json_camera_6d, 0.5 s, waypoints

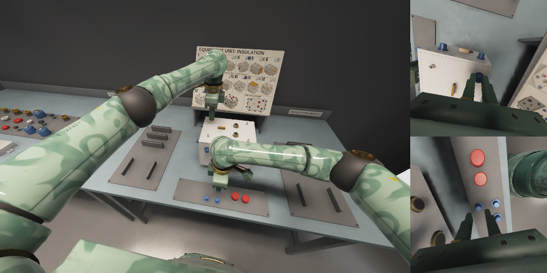R 55 186 541, 0 70 72, -17 70 -69, 28. L 30 -90 600, 0 70 71, 17 -70 69, 15. Base. Camera 573, 0 -70 -71
{"right": {"position": [0.055, 0.186, 0.541], "rotation": [0.985, 0.122, -0.120, -0.171, 0.705, -0.688], "gripper": 0.028}, "left": {"position": [0.030, -0.090, 0.600], "rotation": [-0.986, -0.118, 0.116, 0.166, -0.705, 0.690], "gripper": 0.015}, "base": [0.000, 0.000, 0.000]}

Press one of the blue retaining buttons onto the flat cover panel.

{"right": {"position": [0.056, 0.186, 0.541], "rotation": [0.985, 0.122, -0.120, -0.171, 0.705, -0.689], "gripper": 0.028}, "left": {"position": [0.030, -0.082, 0.609], "rotation": [-0.986, -0.118, 0.117, 0.166, -0.706, 0.689], "gripper": 0.000}, "base": [0.000, 0.000, 0.000]}
